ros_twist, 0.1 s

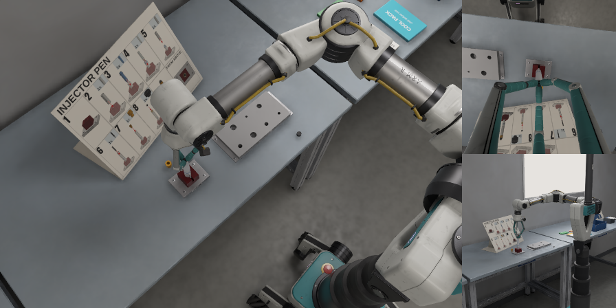R 579 129 151, 2 2 -100, 50 87 3, 3, tips 0 -8 199, 7 4 199, -6 3 199. Base. Camera 189 381 1208, 27 -30 -92, -75 -67 0

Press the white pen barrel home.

twist: {linear: {x: -0.001, y: 0.003, z: 0.009}, angular: {x: 0.00, y: 0.00, z: 0.00}}
gripper: {position: 0.000}
thumb: {thumb_x: 0.000, thumb_y: -0.046, thumb_z: 0.011}
index: {index_x: 0.055, index_y: 0.035, index_z: 0.020}
middle: {middle_x: -0.055, middle_y: 0.025, middle_z: 0.020}
cmd_vel: {linear: {x: 0.000, y: 0.000}, angular: {z: 0.00}}
